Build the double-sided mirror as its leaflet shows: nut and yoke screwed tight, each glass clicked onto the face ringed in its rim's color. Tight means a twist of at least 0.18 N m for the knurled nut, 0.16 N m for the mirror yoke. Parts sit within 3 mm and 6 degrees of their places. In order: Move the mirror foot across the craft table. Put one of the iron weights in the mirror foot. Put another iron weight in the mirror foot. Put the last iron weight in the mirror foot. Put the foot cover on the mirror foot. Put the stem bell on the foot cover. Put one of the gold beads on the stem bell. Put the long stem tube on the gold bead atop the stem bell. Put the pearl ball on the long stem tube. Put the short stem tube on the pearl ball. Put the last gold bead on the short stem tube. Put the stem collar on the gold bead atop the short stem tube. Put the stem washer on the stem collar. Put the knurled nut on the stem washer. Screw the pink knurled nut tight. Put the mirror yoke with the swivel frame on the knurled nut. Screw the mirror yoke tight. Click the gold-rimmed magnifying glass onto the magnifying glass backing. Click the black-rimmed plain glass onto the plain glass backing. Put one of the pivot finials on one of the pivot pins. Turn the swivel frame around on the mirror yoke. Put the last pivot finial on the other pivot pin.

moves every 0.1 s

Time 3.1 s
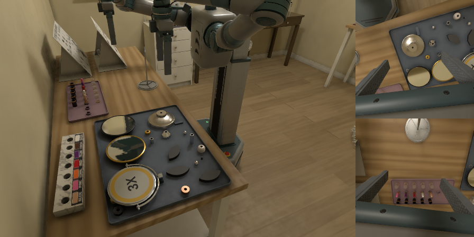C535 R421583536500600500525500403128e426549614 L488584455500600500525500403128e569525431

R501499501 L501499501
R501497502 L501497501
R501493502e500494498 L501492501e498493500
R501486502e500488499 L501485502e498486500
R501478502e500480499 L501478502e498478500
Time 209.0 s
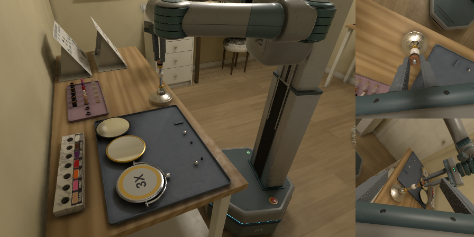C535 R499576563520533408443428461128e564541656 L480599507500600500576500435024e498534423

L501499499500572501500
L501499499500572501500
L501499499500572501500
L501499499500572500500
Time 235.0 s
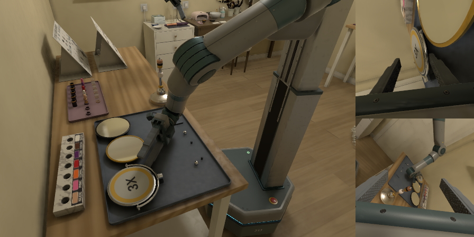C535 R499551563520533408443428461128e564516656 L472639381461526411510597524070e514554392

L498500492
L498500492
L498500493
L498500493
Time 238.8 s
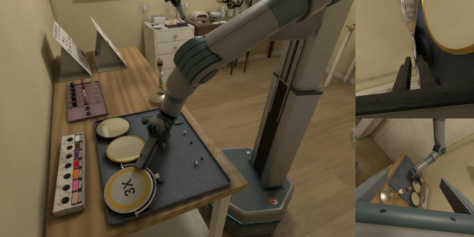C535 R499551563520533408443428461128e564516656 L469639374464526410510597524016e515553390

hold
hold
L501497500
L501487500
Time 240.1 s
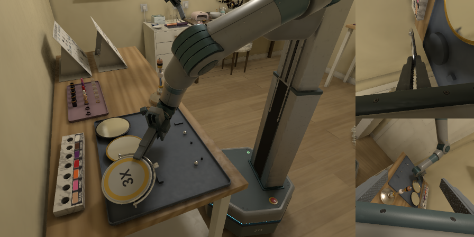C535 R499551563520533408443428461128e564516656 L469628375464526410510597524007e514544385

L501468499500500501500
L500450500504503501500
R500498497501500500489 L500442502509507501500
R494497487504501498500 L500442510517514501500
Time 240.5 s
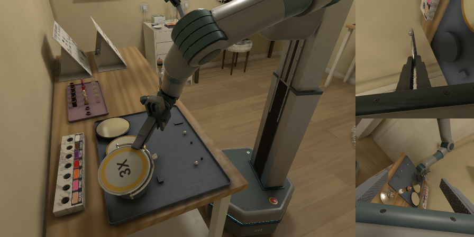C535 R499551563520534408443428461123e564516656 L469615375460530413510595528007e515533378

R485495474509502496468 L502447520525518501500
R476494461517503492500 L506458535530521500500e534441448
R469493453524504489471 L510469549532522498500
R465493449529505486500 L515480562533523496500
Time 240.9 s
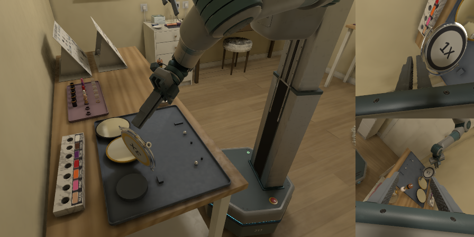C535 R492549552521547414436440452062e552516652 L470599385443554438520582553009e525512361

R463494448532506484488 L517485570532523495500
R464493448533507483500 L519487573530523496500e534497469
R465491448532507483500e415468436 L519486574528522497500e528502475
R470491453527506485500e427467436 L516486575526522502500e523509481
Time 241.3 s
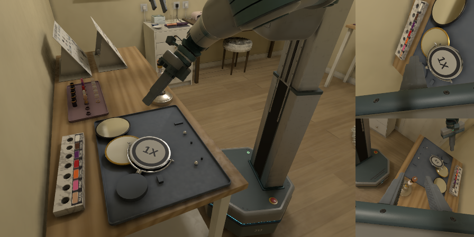C535 R479548535528570435424475440050e523510635 L476594409435572476539559571000e536509350

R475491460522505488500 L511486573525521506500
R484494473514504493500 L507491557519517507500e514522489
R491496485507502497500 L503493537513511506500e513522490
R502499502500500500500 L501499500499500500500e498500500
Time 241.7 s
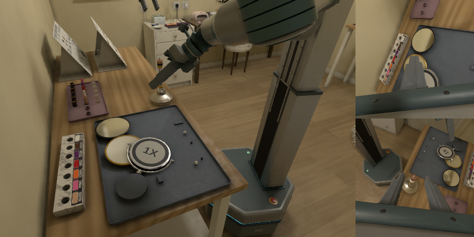C535 R472545523534579449420496440050e508502619 L478591429428570507551545574000e541514347

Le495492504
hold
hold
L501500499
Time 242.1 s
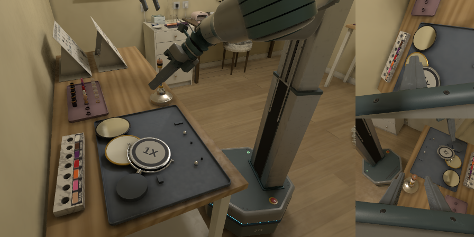C535 R473546525534578448420495440050e510502621 L478591427429571502549547573000e540512347

L501500498
L504501489
L508502476500500500515e530509479
L514503458
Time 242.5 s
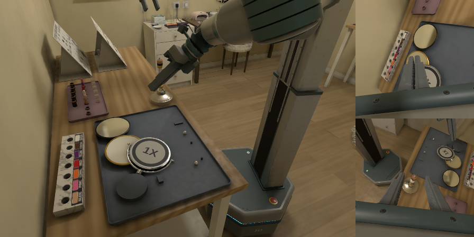C535 R473546525534578448420495440050e509502621 L478591423430571502549547573016e543513345

R503499499 L518503445501499500519
R504503490 L523502437
R506509477500500501503 L526501436500500500523
R508517462499499503500 L530500437
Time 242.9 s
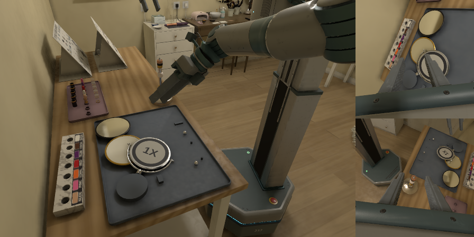C535 R473547522534578448420495440053e509503620 L485593404430571502549546574058e569515332

R509522452498499506505e485507482 L533499440500500500512
R509525445496498510500e484508480 L537497442
R510525442495498514506e485507480 L541495445
R510526441494497516500e483510476 L542495446
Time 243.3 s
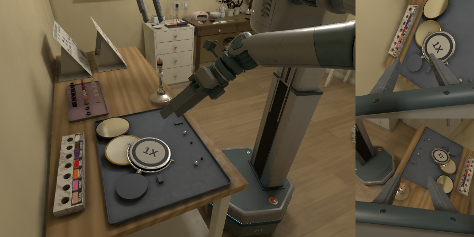C535 R476555504528579446422485439064e503505613 L497592383430571502549546574070e602515326

R508526440493497518506e483511475 L540496445e559501502
R507526440493497519500e483511474 L534496447
R507527441492496520507 L530497449
R506525441491496521500 L527495448
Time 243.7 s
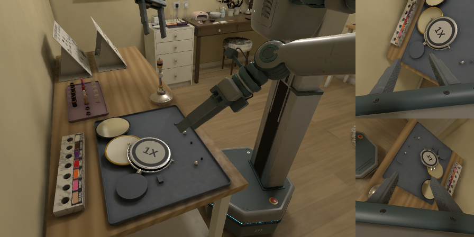C535 R479564483513580441430465438077e498509604 L508592368430571502549546574070e624513327

R508524442491496522507 L524496456
R509522442490496522500e484514466 L514497476
R508522443490496522506
R508523443490496521500 Le514523503
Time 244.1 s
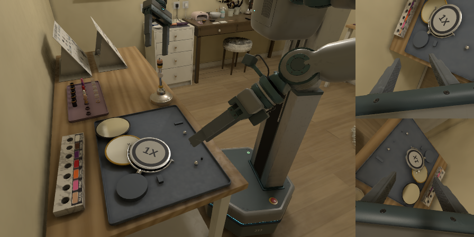C535 R481573463497574433445443439090e492514593 L514591356430571502549546574070e635507330

R508522444490496521505
R508524447489496521500
R507528451489496522500 Le511523503
R506535457488497521500 Le511523503
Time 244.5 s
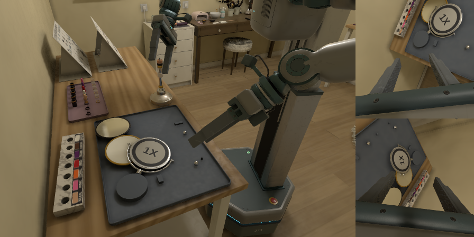C535 R484582444484563424465425444095e490530580 L514591356430571502549546574070e635507330

R504543463488497521500 Le511523503
R504545472490497519500 Le511523502
R503542479491498516500 Le511523502
R502538484493498513500e531568493 Le514532504
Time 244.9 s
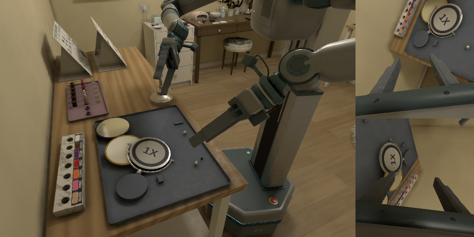C535 R485596433475549417485413453095e496556574 L514591356430571502549546574070e635507330

R502538485493498512500e544579493
R501541485493498512500e557587491
R501544485493499512500e565585487
R499549484493499511500e566574480
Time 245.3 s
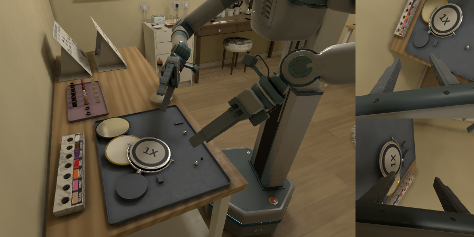C535 R486610427472539412498408460095e512582571 L514591356430571502549546574070e638515331

R498553481494499510500e559560474
R497552480496500508500e547544470
R496547482e534531470 L501499501
R496538485499501502500e523520473
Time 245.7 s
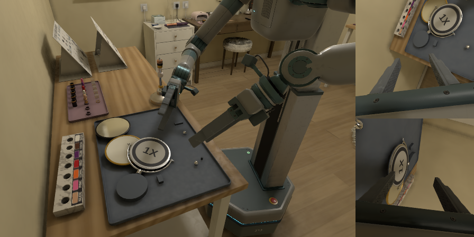C535 R485627420470531410507406465095e529599562 L514591356430571502549546574070e638515331

R496530488e515513477
R498518492e509507484
R499509497
hold
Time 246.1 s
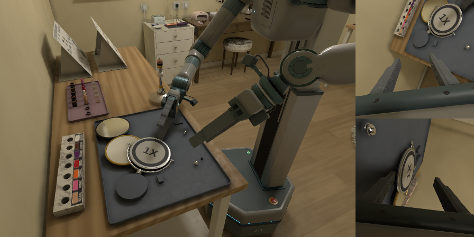C535 R484635416470530410507406466095e533602557 L514591356430571502549546574070e638515331

hold
hold
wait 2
R500499502 L501499503
R500499503
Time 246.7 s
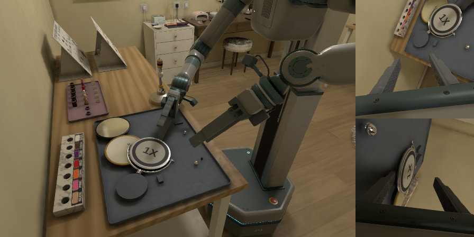C535 R484635416469531410507406466095e533602557 L514591356430571502549546574070e638515331

hold
hold
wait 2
R500499500
R498500498500499500500
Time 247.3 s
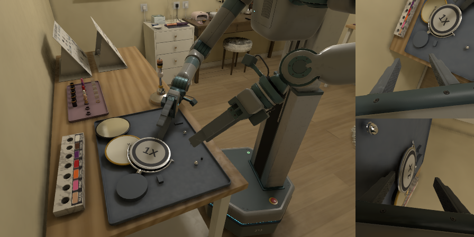C535 R484635417469531410507406466095e533602557 L514591356430571502549546574070e638515331

R497501497
R497500496e497498492
R498500495e501501491
R499499494e502502490
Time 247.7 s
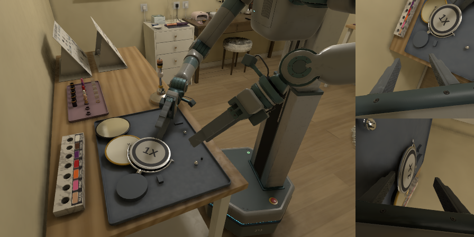C535 R482636415470531410507406466095e531601555 L514591356430571502549546574070e638515331

R498499494e500501490 L501498502
R498499494e500500490
R498499494e500500490
R499499494e501500491
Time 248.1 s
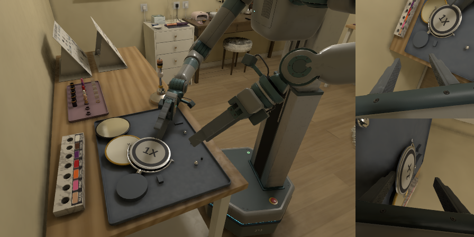C535 R481636413470531410508406466095e532601552 L514591357430571502549546574070e638515331

R499500494e501501491
R499499495 L501499501
R500499497
hold
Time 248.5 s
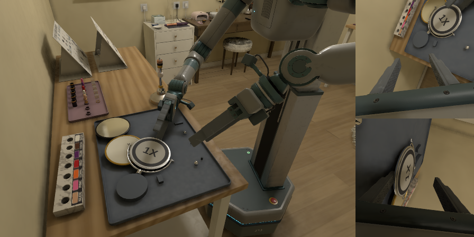C535 R481636411470531410507406466095e532602550 L514591357430571502549546574070e638515331

hold
R500498503500500500467
R499498504500500500460
R498498506500500500460
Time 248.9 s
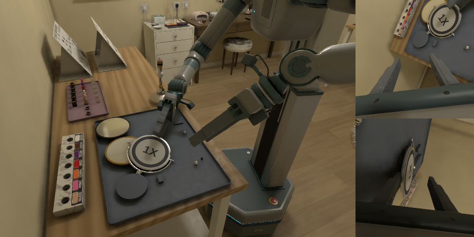C535 R481636411470531410507406465055e532602550 L514591356430571502549546574070e638515331

R499498506500500500460
R499498506500500500460
R499497505
R499497504
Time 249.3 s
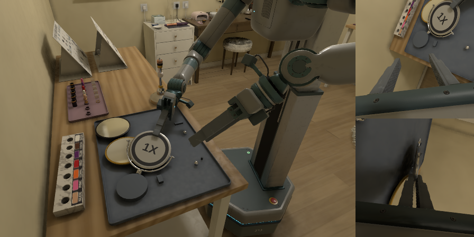C535 R480636413470531410507407465008e531601552 L514591356430571502549546574070e638515331

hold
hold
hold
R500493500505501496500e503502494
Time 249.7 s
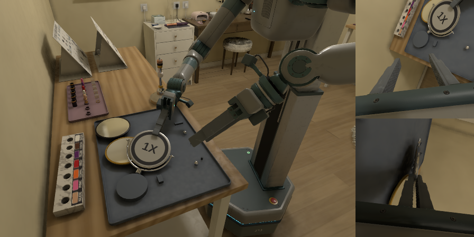C535 R480636413470531410507407465007e531601552 L514591356430571502549546574070e638515331

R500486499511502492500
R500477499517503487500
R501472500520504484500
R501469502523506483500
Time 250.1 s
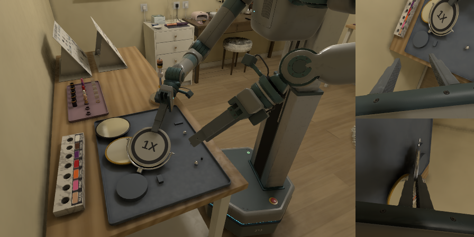C535 R480630413473550418494414449007e529600547 L514591356430571502549546574070e638515331

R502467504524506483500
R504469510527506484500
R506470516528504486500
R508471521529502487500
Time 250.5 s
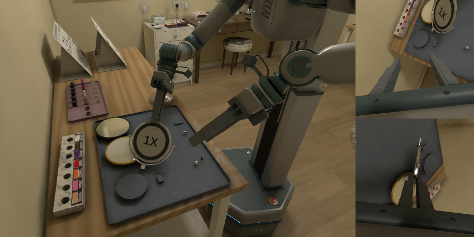C535 R480620415480576438476435428008e518589536 L514591356430571502549546574070e638515331

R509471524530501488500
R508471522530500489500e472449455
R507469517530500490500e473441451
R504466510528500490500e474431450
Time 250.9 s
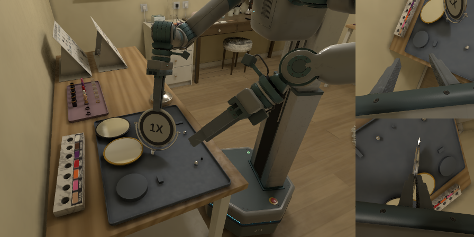C535 R483611422492595469469468411007e507572522 L514591357430571502549546574070e638515331

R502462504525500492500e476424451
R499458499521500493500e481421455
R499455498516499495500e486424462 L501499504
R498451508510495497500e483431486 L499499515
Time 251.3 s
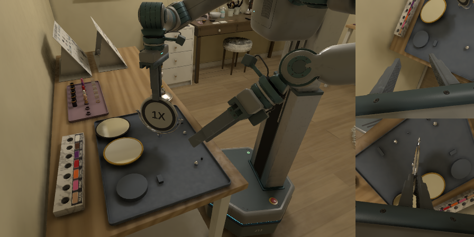C535 R483598422501600496467496406007e500546507 L514591356430571502549546574070e638515331

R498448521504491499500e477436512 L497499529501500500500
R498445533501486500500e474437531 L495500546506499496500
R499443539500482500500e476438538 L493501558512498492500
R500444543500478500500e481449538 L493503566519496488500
